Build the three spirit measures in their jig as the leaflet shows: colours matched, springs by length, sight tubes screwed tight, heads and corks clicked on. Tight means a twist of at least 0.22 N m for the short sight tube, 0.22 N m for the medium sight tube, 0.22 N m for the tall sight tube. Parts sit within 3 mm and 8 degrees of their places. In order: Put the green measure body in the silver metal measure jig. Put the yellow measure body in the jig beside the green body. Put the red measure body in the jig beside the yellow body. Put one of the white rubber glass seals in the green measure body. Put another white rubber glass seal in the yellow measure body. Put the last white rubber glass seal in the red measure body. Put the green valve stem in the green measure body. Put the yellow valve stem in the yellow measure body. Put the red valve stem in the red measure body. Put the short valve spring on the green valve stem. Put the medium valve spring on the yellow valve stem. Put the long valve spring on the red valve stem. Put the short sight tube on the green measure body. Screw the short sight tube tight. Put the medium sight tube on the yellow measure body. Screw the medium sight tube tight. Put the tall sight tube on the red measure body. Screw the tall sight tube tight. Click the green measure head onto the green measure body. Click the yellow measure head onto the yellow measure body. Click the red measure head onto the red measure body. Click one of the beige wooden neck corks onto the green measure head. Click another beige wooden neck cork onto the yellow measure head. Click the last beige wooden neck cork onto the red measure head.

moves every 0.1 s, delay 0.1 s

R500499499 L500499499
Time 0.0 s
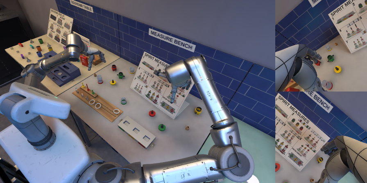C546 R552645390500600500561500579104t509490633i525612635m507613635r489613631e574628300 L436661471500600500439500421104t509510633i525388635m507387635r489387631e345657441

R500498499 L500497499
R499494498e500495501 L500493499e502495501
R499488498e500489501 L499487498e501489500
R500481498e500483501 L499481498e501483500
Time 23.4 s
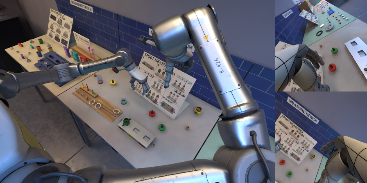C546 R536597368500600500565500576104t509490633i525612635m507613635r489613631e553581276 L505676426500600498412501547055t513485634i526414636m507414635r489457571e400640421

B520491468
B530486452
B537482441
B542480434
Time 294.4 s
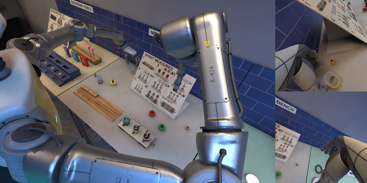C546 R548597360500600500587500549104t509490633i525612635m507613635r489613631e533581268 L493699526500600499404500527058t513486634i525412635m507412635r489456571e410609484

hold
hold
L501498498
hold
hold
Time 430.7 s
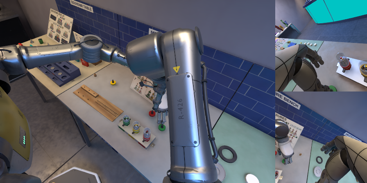C546 R529597339500600500587500549104t509490633i525612635m507613635r489613631e514582248 L531681382499600500472500596059t512487634i526411635m507411635r489457571e447600421

L507504504500481499500e499495502
L507505504500481499500e501493499
L507506504500481499500e504493496
L507508504500481499500
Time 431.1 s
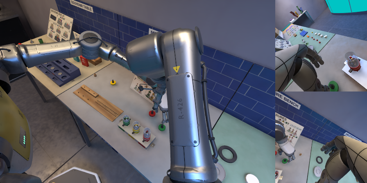C546 R529597340500600500587500549104t509490633i525612635m507613635r489613631e514582248 L535684384500600500446500584059t512487634i526411635m507411635r489457571e446597423

L507510504500480499500
L507514504500480500500
L506518504501481500500
L505526503501484499500
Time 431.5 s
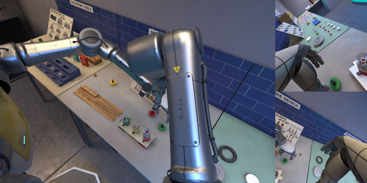C546 R529597339500600500587500549104t509490633i525612635m507613635r489613631e514582248 L539689385499600499425500566059t512487634i526411635m507411635r489457571e448593420

L504531502501488499500
L501531501501493499500
L499526500e503527489
L497515500e502520494
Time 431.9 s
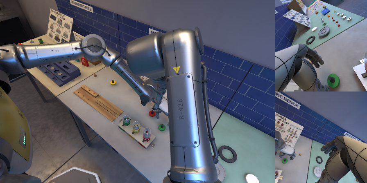C546 R529597339500600500587500549104t509490633i525612635m507613635r489613631e514582248 L541700386499600500414500551059t512487634i526411635m507411635r489457571e451597413

L497505500e500511497
Le500505498
hold
hold
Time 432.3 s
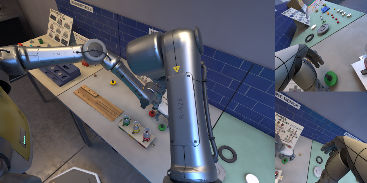C546 R529597340500600500587500549104t509490633i525612635m507613635r489613631e514582248 L541705387500600500414500551059t512487634i526411635m507411635r489457571e452600411

hold
hold
hold
L497498500
hold
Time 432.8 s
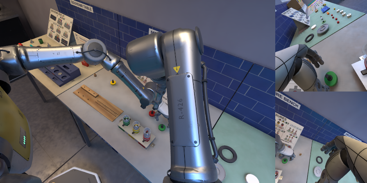C546 R529597340500600500587500549104t509490633i525612635m507613635r489613631e514582248 L541705387500600500414500551059t512487634i526411635m507411635r489457571e452600411

hold
hold
L498507499
L498516499
L497522499
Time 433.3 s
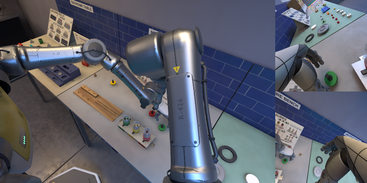C546 R529597339500600500587500549104t509490633i525612635m507613635r489613631e514582248 L541705387500600500414500551059t512487634i526411635m507411635r489457571e452601411

L497521499
L498519499
L498515500
L497508500
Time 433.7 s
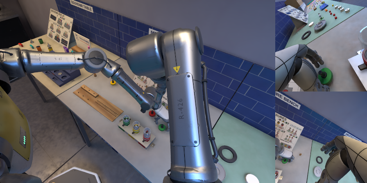C546 R529597340500600500587500549104t509490633i525612635m507613635r489613631e514582248 L541715386500600500414500551059t512487634i526411635m507411635r489457571e450611409

hold
hold
L498498499
hold
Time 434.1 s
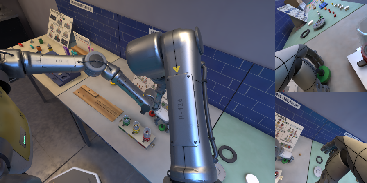C546 R529597339500600500587500549104t509490633i525612635m507613635r489613631e514582248 L541717386500600500414500551059t512487634i526411635m507411635r489457571e450614409

hold
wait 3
L497497499
hold
hold
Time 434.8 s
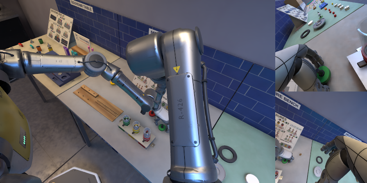C546 R529597339500600500587500549104t509490633i525612635m507613635r489613631e514582248 L541717386500600500414500551059t512487634i526411635m507411635r489457571e450614408

hold
Lt501497500i500503500m500503500
Lt501495500i500505500m500505500
Li500505500m500505500
Lt501496500i500505500m500505500
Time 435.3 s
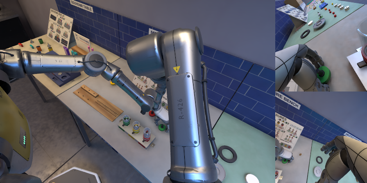C546 R529597339500600500587500549104t509490633i525612635m507613635r489613631e514582248 L542717386500600500414500551052t513483634i526415635m507415635r489457571e450614408

Lt501496500i500505500m500505500
Lt501496500i500505500m500505500
Lt501496500i500505500m500505500
Lt501496500i500505500m500505500
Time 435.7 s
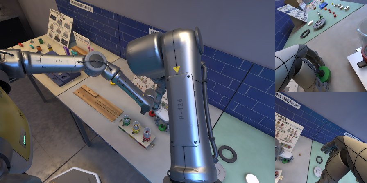C546 R529597339500600500587500549104t509490633i525612635m507613635r489613631e514582248 L542717386500600500414500551041t514479634i526421635m507421635r489457571e450614408

Lt500501500i500505500m500499500
Lt500493499i500503499m500502499
Lt502480496i499508498m500508497r500500497
Lt503470492i498512497m499513496
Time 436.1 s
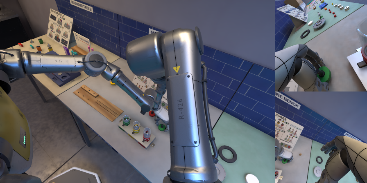C546 R529597339500600500587500549104t509490633i525612635m507613635r489613631e514582248 L542717386500600500414500551039t514478634i526423635m507423635r489457571e450614408

Lt502477494i498511497m499510497r500500497
Lt502477494i498513497m500512497r500500497
Lt502477494r500500497
Lt502476494i499514497r500500497
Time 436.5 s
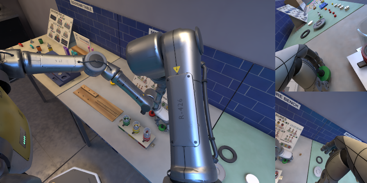C546 R529597339500600500587500549104t509490633i525612635m507613635r489613631e514582248 L542717386500600500414500551036t514476634i525423635m507424635r489457567e450614408

L497494500t502475493m499513496r500499497
L497487500t502474493r500499497e502491501
L497481499t502474493i498514497r500499497e503484502
L497480499t502473492i498515496m500513495r500499498e502485503
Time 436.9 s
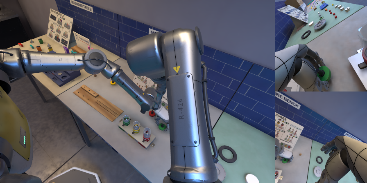C546 R529597340500600500587500549104t509490633i525612635m507613635r489613631e514582248 L542714386500600500414500551036t514476634i526423635m506424635r489456563e450612409

L497484499t502472492r500499498e501490502
L497491500t502472492m500514495r500499499e500499501
Lt502471491i498515496r500498499e499505500
Lt502470491
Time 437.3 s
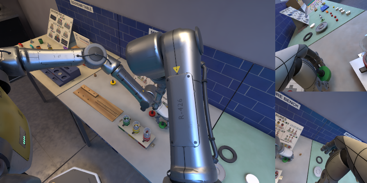C546 R529597339500600500587500549104t509490633i525612635m507613635r489613631e514582248 L541709386500600500414500551036t514476634i526424635m507424635r489454561e451605410

Lt502469491i498516496
Lt502469490m499515495
L497496499t502468490
L496486499500501500500t502468490
L493474500500502500500t502468490
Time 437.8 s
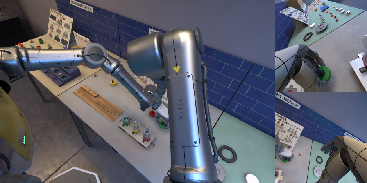C546 R529597339500600500587500549104t509490633i525612635m507613635r489613631e514582248 L541709386500600500414500551036t514476634i526424635m506424635r489453560e451605410

L484464501500506500500t502468490
L472460502499510500500t502468490e488465529
L461466504499515500500t502468490
L453475504499518500500t502468490i497517496
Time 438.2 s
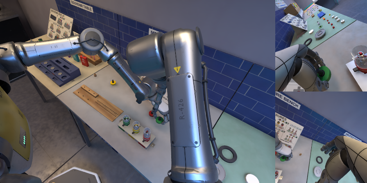C546 R529597339500600500587500549104t509490633i525612635m507613635r489613631e514582248 L534695387500600500420500560036t514476634i526424635m506424635r489453560e449590417

L450485505499520501500t502468490
L450490505499520501500t502468489i498517495
L451493505499520501500t502468490e468513538
L451493504499520501500t502468490e469512533
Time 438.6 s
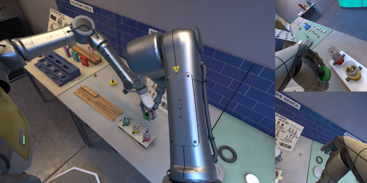C546 R529597340500600500587500549104t509490633i525612635m507613635r489613631e514582248 L514690389501600500439500579036t514476634i526424636m506424635r489453560e438585434

L450493504499520501500t502468490e470513530
L450493505499520501500t502468490e471512527
L453499505499519501500t502468490e474514522
L459505504499517501500t502468490e480515516
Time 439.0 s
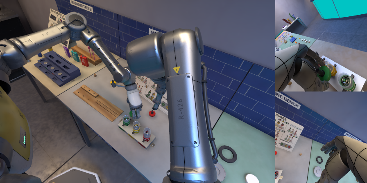C546 R529597340500600500587500549104t509490633i525612635m507613635r489613631e514582248 L495687391501600499463501593036t514476634i526424635m506424635r489453560e425586447

L473515502499511501500t502468490
L488519501t502468490
L496515500500501501500t502468490
Lt501468490
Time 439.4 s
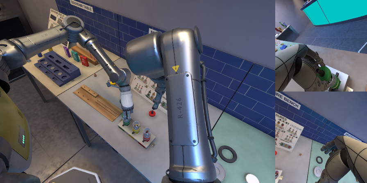C546 R529597340500600500587500549104t509490633i525612635m507613635r489613631e514581248 L486693392500600499475501597036t514476634i526424635m506424635r489453560e419592451

Lt501468490
Lt501468490
Lt501468490
Lt501468489
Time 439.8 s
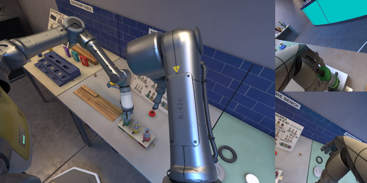C546 R529597340500600500587500549104t509490633i525612635m507613635r489613631e514581248 L486694392500600499475501597036t514476634i526424635m506424635r489453560e420593451

L500500500t501468489
L501501500t501468490
L500500500t501468490
Lt501468490
